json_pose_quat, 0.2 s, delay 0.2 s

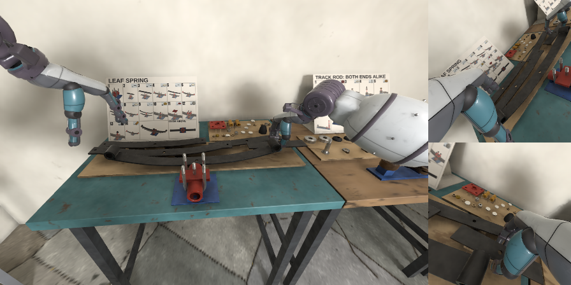R 829 -301 49, 0 12 -99, 100 1 0, 39, tips 21 26 153, 29 85 154, 6 86 155. L 699 276 203, 0 0 -100, -91 41 0, 119, tips 21 14 152, 30 -130 154, 6 -130 154. Base. Head -4 31. Camera 268 -6 401, 85 -6 -52, -7 -100 0
{"right": {"position": [0.829, -0.301, 0.049], "rotation": [0.044, -0.703, -0.709, -0.044], "gripper": 0.039, "thumb": [0.021, 0.026, 0.153], "index": [0.029, 0.085, 0.154], "middle": [0.006, 0.086, 0.155]}, "left": {"position": [0.699, 0.276, 0.203], "rotation": [0.000, -0.542, 0.841, 0.000], "gripper": 0.119, "thumb": [0.021, 0.014, 0.152], "index": [0.030, -0.130, 0.154], "middle": [0.006, -0.130, 0.154]}, "base": [0.000, 0.000, 0.000], "head": [-0.070, 0.542]}

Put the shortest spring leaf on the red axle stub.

{"right": {"position": [0.829, -0.301, 0.057], "rotation": [0.043, -0.702, -0.709, -0.043], "gripper": 0.024, "thumb": [0.024, 0.056, 0.145], "index": [0.029, 0.066, 0.149], "middle": [0.006, 0.075, 0.151]}, "left": {"position": [0.698, 0.276, 0.204]}}
